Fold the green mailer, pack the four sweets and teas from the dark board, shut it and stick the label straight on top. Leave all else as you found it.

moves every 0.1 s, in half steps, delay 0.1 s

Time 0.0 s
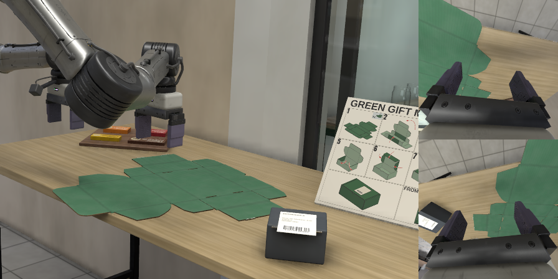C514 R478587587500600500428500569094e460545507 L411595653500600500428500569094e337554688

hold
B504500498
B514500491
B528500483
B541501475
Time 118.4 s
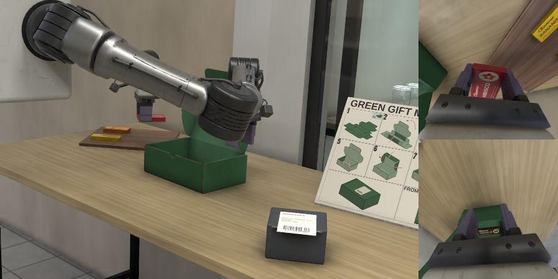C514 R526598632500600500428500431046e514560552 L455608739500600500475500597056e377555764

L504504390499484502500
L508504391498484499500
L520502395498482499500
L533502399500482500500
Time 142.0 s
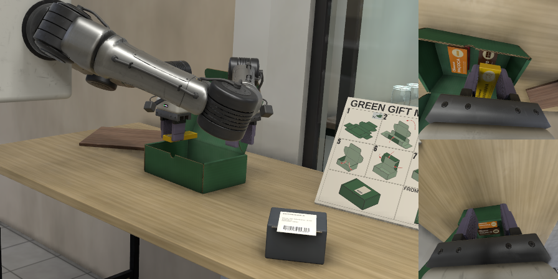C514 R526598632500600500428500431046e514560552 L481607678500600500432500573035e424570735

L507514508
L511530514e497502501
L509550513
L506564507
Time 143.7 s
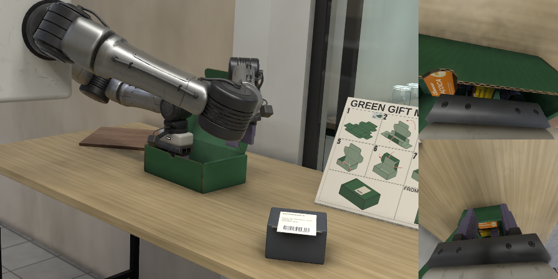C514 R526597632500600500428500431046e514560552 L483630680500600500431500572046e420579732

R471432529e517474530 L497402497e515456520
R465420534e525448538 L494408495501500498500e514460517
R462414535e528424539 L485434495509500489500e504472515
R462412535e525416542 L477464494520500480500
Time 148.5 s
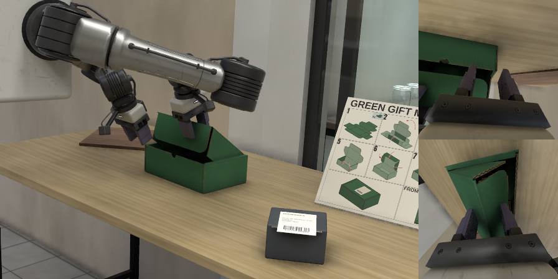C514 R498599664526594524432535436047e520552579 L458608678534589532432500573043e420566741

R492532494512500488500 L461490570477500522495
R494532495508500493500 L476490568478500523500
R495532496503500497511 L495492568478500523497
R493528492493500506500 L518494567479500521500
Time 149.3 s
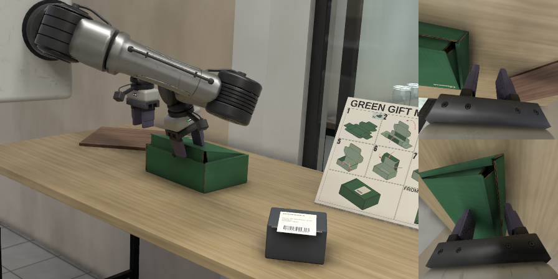C514 R494611660521596519430528434058e518559577 L458605707502600502431500573035e396552760

R494524495474500528500
R496518498478500523500
R500514500484500515500
R500508500492500507500
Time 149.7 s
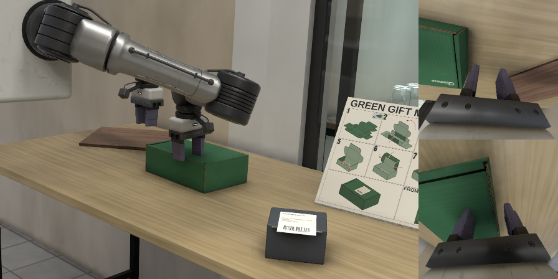C514 R493615660504600504427505431058e518559581 L460604709500600500431500573035e396552760

R500508500497500503500
hold
hold
R499502497
R502466492500500500500
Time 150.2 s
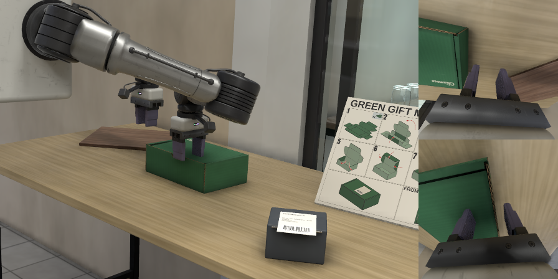C514 R493615660501600500427501431058e518559582 L460605709500600500432500573035e396552760

R506432481503498497500e515458476
R520440452514494493500
R531474422522492490500
R534494406526490487500
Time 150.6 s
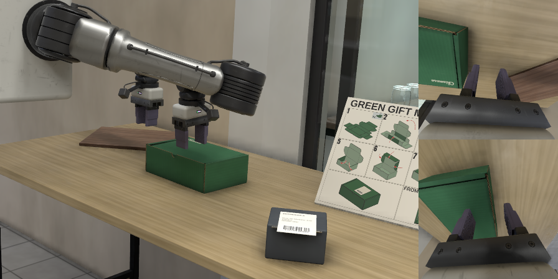C514 R496605652504600508430508429058e520553575 L460604709500600500431500573035e396552760

R533500403526490486500
R534500406529490485500
R535498408529490485493
R534498406526490486500
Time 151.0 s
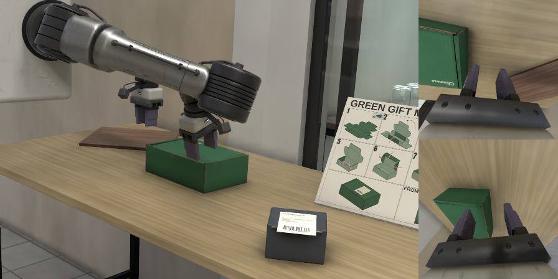C514 R504604631514595529437531428058e514550543 L460604709500600500431500573035e396552760

R535500404526490486472
R534500406528490486500
R531498413526492487500
R520498446517496492500
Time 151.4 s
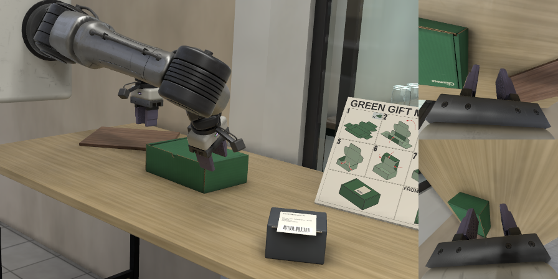C514 R511604611521585549447552433040e498541513 L460604709500600500431500573035e396552760

hold
hold
Re496510498
R501500498
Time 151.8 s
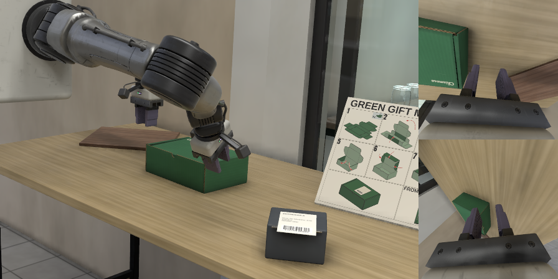C514 R513604607522582553449556435030e491537506 L460604709500600500431500573035e396552760

Re495510498
hold
Re495512498
hold
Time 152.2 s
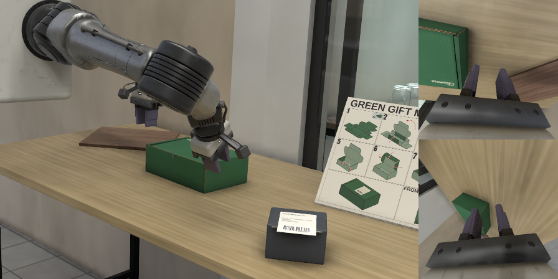C514 R513604606522582553449556435030e490539505 L460604709500600500431500573035e396552760

Re495512498
R500498500501500498496
R509500471509496495500
R526498433520492489500
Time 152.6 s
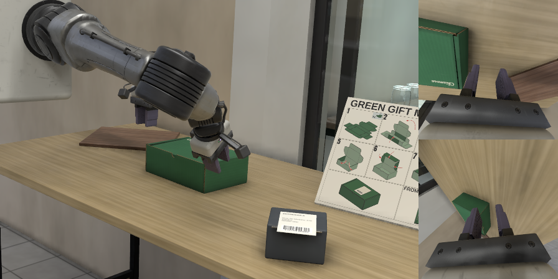C514 R513604606522581554450557435030e489541505 L460604709500600500431500573035e396552760

R534498406526492487500
R537498400526490486500
R538498407527490484500e486410498
R540498413527492484500e501432512
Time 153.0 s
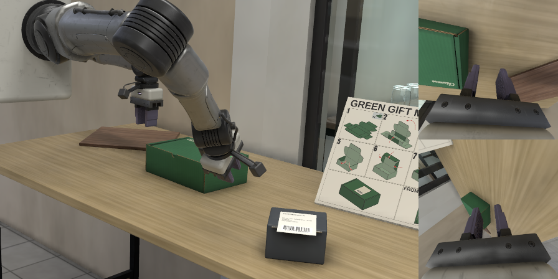C514 R520603586526567569461573444026e481522498 L460605708500600500432500573035e396552760

R540500413528490486500e503462508
R542500409528490486500e501490503
R540500408528490486500e505506502
R539502410528490486500e503526497
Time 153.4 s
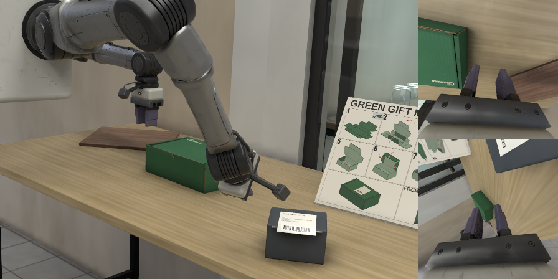C514 R528603568527551582472585456026e481512499 L460604709500600500431500573035e396552760

R542502409528490486500e501540494
R542500409528490486500
R540500408527490484500
R542500409529492485500
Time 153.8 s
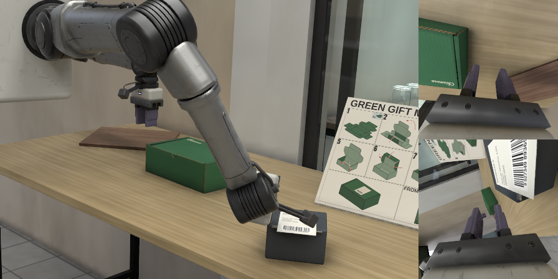C514 R537603545523527593486596475026e482520499 L460605709500600500431500573035e396552760

R540502413528492486500
R538504416526492486500
R531516433523494488500
R523550460515496491500
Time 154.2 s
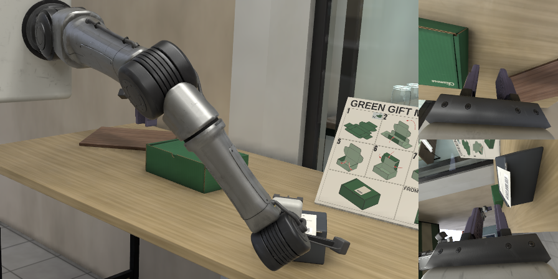C514 R545604528519509598496600492026e483539500 L460604709500600500431500573035e396552760

R515570491509498495500
R510558522
R508532535
R508510521
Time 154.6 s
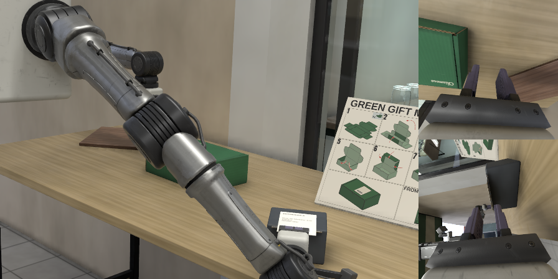C514 R548616525517501599500600499026e485562508 L459604709500600500431500573035e396552760

hold
hold
hold
hold
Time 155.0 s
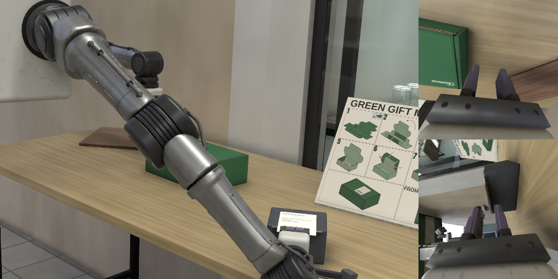C514 R548616526517501598500600499026e485563508 L460605709500600500431500573035e396552760

R505500518
R508502535
R511502543
R510500540
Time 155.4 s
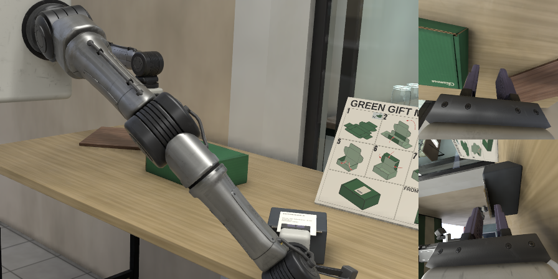C514 R550617531517500598500600500026e485562508 L460605709500600500431500573035e396552760

R506498531
R503498521
hold
R501500503
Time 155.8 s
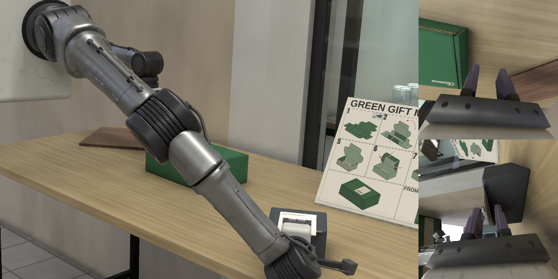C514 R551616537517500598500600500026e486560508 L460605709500600500431500573035e396552760

R500500500500500500474
hold
hold
hold
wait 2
